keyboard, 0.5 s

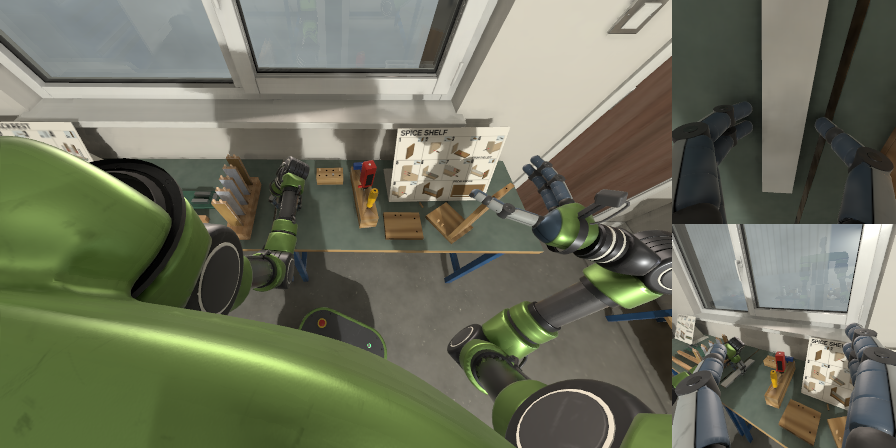R 326 337 273, -47 5 88, 88 -1 47, 126, tips 0 -75 145, 12 74 147, -12 74 147. L -208 813 523, 1 100 0, -100 1 1, 70, tips 0 44 146, 12 -43 147, -12 -43 147. Base. Camera 831, 0 88 47, 100 0 0

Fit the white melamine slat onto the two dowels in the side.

L> x10 thumb 0 -5 0 index 0 5 0 middle 0 5 0
